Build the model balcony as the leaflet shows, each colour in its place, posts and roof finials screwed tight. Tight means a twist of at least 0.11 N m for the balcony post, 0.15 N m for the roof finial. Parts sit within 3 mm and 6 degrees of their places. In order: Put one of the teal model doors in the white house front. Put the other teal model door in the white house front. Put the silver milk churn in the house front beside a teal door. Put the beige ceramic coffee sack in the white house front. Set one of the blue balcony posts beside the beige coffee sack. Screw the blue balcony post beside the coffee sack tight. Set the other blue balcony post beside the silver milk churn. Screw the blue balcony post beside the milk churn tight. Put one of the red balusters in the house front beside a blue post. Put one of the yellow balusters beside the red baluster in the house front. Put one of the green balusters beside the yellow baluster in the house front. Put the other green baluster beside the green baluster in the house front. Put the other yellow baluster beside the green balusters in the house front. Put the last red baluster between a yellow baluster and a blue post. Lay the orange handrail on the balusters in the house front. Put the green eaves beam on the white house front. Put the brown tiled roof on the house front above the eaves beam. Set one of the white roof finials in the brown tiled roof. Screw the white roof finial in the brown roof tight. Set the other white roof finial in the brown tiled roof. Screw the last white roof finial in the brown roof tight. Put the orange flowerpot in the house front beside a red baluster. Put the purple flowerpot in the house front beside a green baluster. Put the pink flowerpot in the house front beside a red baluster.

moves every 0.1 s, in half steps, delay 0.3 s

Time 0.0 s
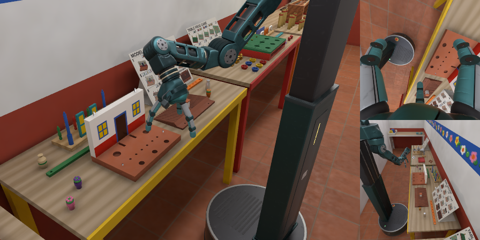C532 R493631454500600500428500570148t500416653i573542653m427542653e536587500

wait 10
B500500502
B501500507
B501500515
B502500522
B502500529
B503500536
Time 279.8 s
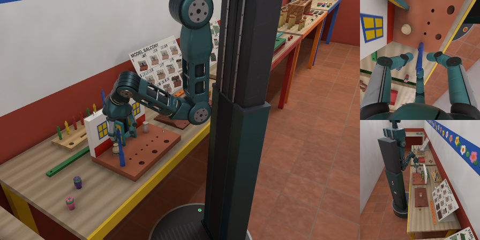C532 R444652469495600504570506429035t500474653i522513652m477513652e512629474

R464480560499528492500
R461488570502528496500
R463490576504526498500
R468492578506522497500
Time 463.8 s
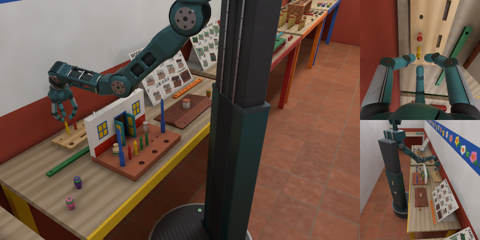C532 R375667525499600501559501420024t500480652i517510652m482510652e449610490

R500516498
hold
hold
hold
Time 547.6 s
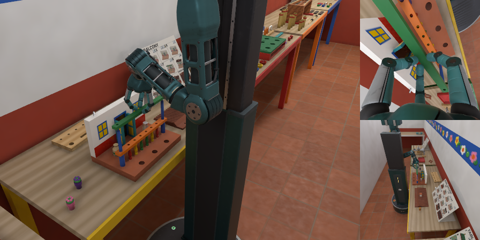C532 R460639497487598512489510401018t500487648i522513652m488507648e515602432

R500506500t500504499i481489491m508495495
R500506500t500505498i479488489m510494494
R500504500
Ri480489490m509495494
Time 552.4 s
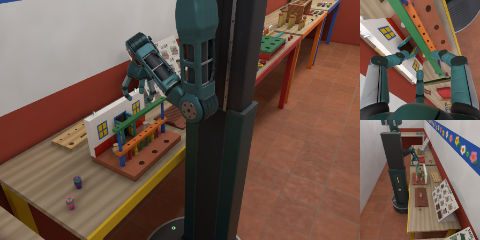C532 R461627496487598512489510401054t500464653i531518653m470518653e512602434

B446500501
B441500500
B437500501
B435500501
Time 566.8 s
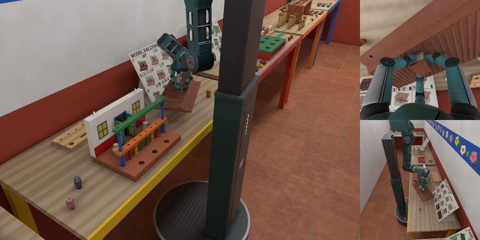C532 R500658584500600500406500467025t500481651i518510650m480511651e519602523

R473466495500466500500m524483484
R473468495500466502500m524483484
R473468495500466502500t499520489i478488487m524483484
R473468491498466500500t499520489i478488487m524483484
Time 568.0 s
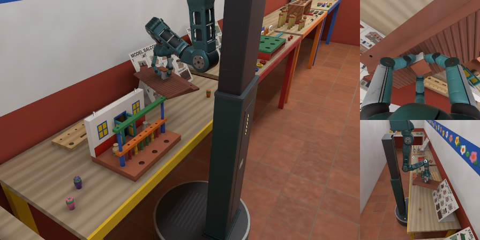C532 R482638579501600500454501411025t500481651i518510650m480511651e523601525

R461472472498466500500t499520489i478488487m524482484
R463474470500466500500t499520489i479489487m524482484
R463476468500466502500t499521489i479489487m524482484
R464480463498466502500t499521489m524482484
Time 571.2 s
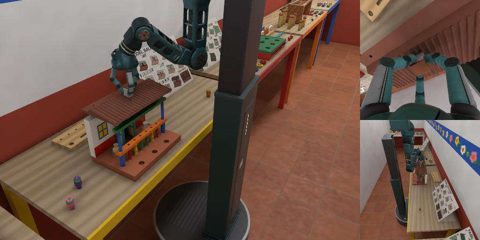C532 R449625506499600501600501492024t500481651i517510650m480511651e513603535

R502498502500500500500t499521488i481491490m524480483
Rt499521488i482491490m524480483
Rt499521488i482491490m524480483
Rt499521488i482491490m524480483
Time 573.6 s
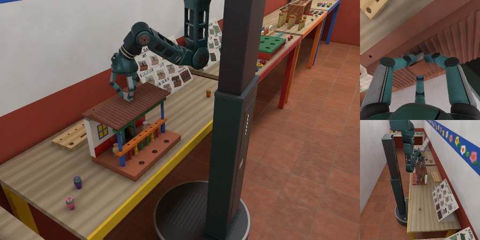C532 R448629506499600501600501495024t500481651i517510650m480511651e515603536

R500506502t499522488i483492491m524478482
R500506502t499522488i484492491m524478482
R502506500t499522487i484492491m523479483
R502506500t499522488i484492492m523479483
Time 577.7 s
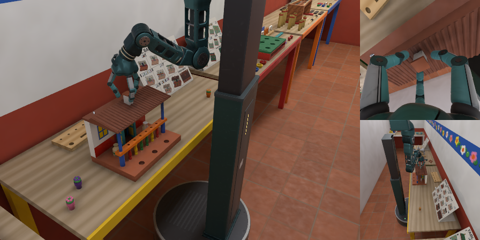C532 R448629506499600501600501495055t500464652i531518652m468518652e515603536

R485490568498534500500
R486504580500534500500
R490510583500532500500
R492518583502530500500t500504499i495497499m505497499
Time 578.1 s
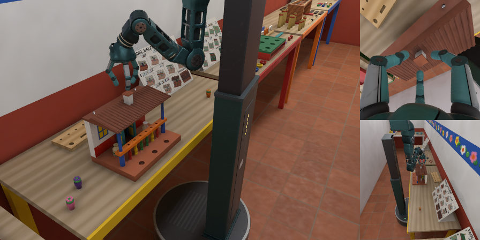C532 R446620512500600499598500480055t500464652i531518652m468518652e510603533

R492524581502530500500t500502500i499499500m502499500
R492530579502530500500t500503499i496498499m504498499
R494536579502530500500t500507498i491495497m509495497
R493544575502532498500t500501500i499499500m501499500
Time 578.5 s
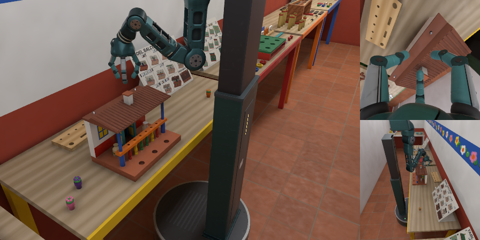C532 R444622530499600498590500457053t500465652i530517652m469518652e512603534

R493550569502532498500t500503500i496498499m504497499
R491552567502532498500t500497502i505503502m496502502
R488554563502534498500i502501501
R486554562502534498500t500499501i503502502m497502502
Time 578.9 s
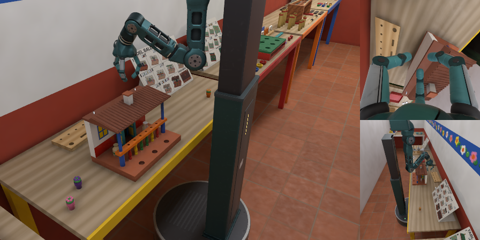C532 R442628545500600498579499439040t500470651i524514650m475514650e514603534

R484554564502534500500i501501501
R488552565504534500500t500504499i496498499m505497499
R493552567504534500500t500501500i499499500m501499500
R498552564504534502500
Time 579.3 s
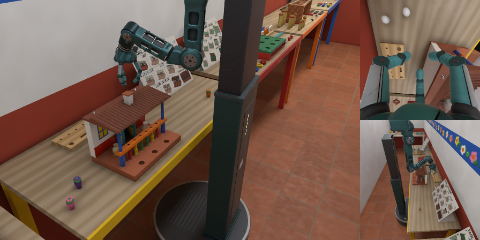C532 R440641561502600497559497419046t500468653i527515652m473516652e511603534

R502552562506536501500
R504556558504536502500
R501558552502534502500
R502564538502532502500
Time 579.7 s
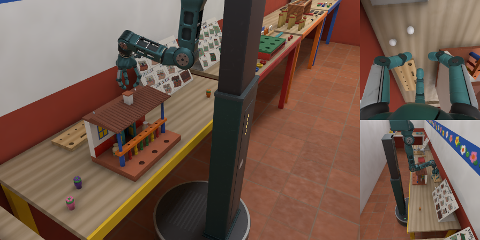C532 R438651574502600498539497408042t500470652i525515652m475515652e505602536

R502568522502528502500
R501564510502516502500
R500556504
R498540500
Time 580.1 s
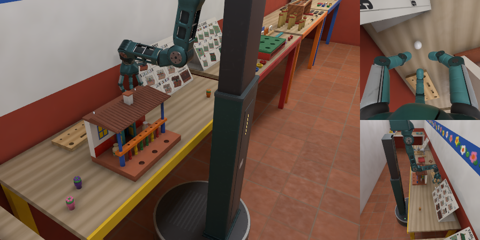C532 R439666586500600499511499401043t500470653i526515653m474515653e499602540

R498526500500500500500
R498512500
hold
hold
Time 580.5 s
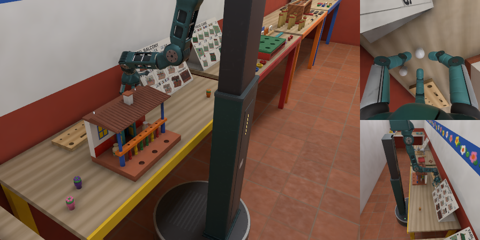C532 R439677588500600500504500400043t500470653i526515653m474515653e496601542

hold
R500504500
R500510500
R500518502
R502524500
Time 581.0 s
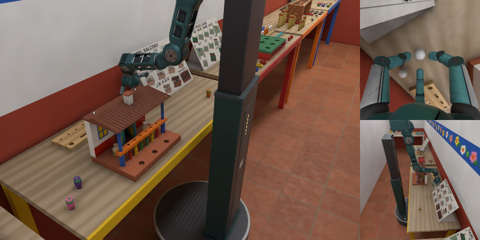C532 R439679588500600500504500400043t500470653i526515653m474515653e495601542

R500528500
R500526502
R498520502
R500514500
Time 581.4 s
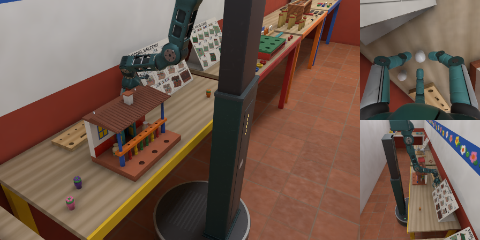C532 R439683588500600500504500400043t500470653i526515653m474515653e494600543

hold
hold
R500500500
Rt500505500i496497500m505497500
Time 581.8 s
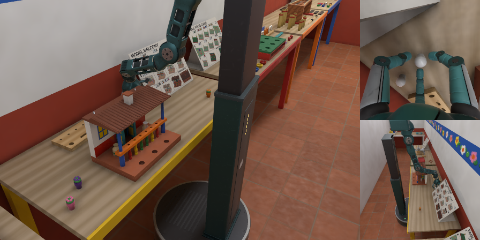C532 R438687588500600500504500400043t500470653i526515653m474515653e492600544

hold
Rt500505500i495497500m505497500
Rt500505500i495497500m505497500
Rt500505500i495497500m505497500
Rt500505500i495497500m505497500
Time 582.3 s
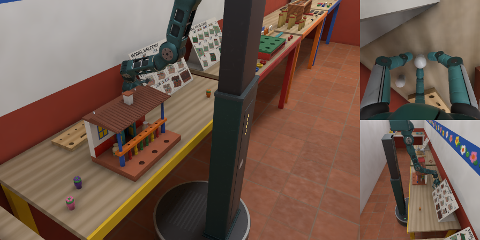C532 R439688588500600500504500400037t500473653i523513653m477513653e492600544

Rt500505500i495497500m505497500
Rt500501499i498499499m502499499
Rt500505497i493496496m507496496
Rt500509496i488493493m513493493
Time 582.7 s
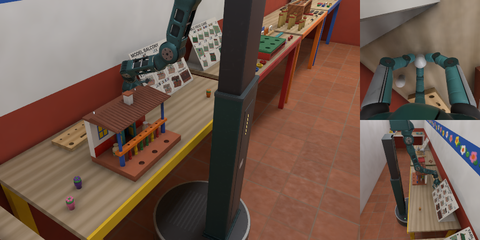C532 R439688588500600500504500400025t500479653i518511653m482511653e492600544

Rt500511495i485492492m515491492
hold
hold
hold
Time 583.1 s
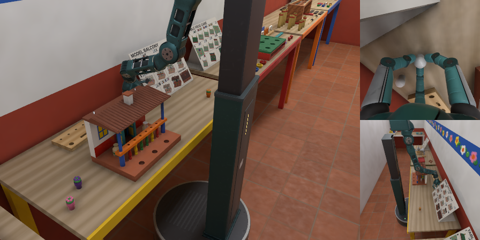C532 R439688588500600500504500400023t500480652i517510652m483510652e492600544

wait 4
R500492498
R500484498
R502472498
R500460498500498500500
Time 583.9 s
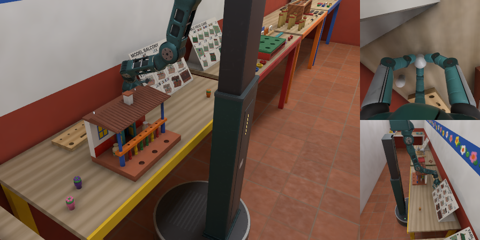C532 R439688588500600500504500400022t500481652i517510652m483510652e492600544

R497444490500490498500
R496436480500482496500
R493434467498474496500
R489436453495470494500
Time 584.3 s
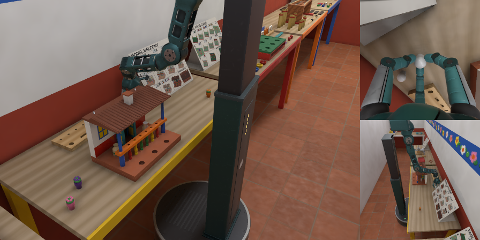C532 R439683588500600500504500400022t500481652i517510652m483510652e495601542

R486442441495470494500
R486450435496470496500
R487456433494468499500
R487458431494468499500
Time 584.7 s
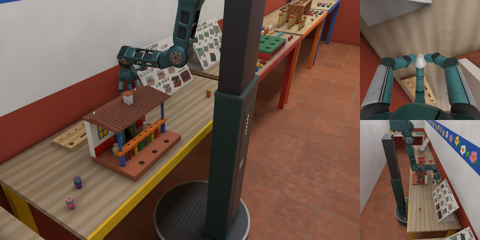C532 R437668581503600499522499402022t500481652i517510652m483510652e500602539

R487458427494470497500
R487460427494470497500
R487460427494468499500
R489460429496466498500
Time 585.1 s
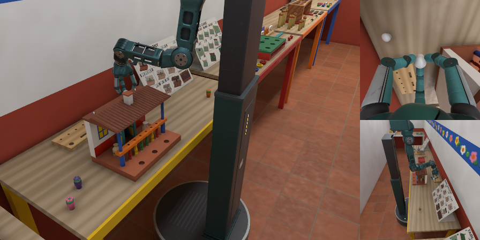C532 R434657566505600497544495411022t500481652i517510652m483510652e503602536

R489460429496466500500
R483460427496466500500
R481460428496466500500
R479462428496466500500
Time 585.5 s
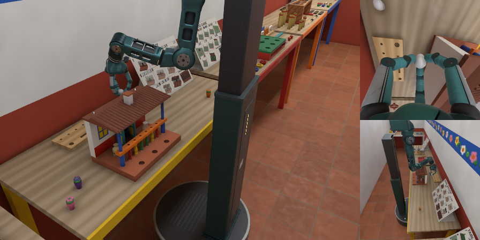C532 R432648550508600496565492424022t500481652i517510652m483510652e503602535

R477464426496466502500
R477466426498468502500
R476468424498468504500
R476472424496468504500
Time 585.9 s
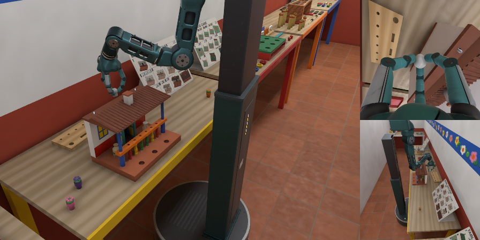C532 R428639534508600496582491444022t500481652i517510652m483510652e500602533

R478472424496468504500
R482472423498468504500
R486476421498468504500
R488480423498466504500
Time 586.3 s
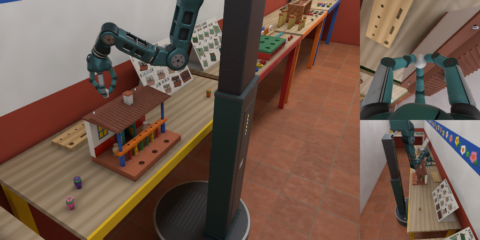C532 R423633517506600497594493466022t500481652i517510652m483510652e494601529

R493482432498466504500
R497484446500468504500
R498490462500474504500
R500498476500478504500
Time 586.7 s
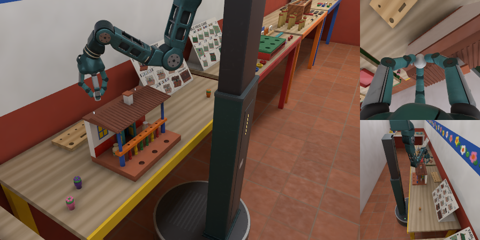C532 R420628502504600498599496487022t500481652i517510652m483510652e488599524

R499504486500484502500
R499508494500490502500
R500506498
hold
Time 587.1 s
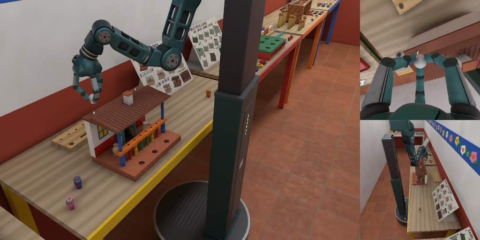C532 R419625491501600500599499511022t500481652i517510652m483510652e487598521

hold
R500508498
R498514498502500500500
R498520498
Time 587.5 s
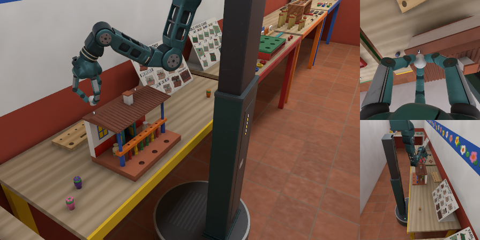C532 R418626490500600500599500516022t500481652i517510652m483510652e488598521

R498524498
R500524498
R500518498
R502510500
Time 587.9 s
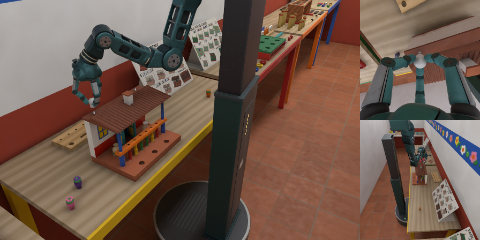C532 R418629490500600501599500516022t500481652i517510652m483510652e488598521

hold
R500500500
hold
hold
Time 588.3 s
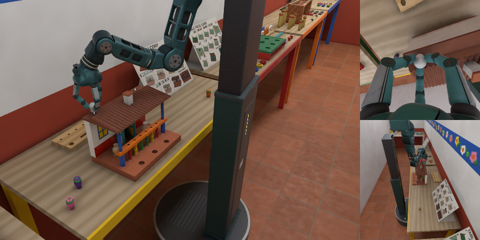C532 R418633490500600501599500516022t500481652i517510652m483510652e489599522

R498500500
hold
R498500500
hold
R500502500
R500502500
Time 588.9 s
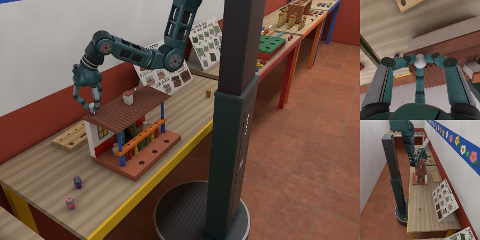C532 R418633489500600501599500516022t500481652i517510652m483510652e489599522

R500504500
R498504500
R500504500
R500502500
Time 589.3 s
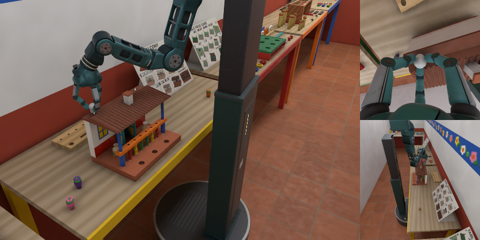C532 R418634489500600501599500516022t500481652i517510652m483510652e489599522

R500502500
R500504500
R500504500
R500504500
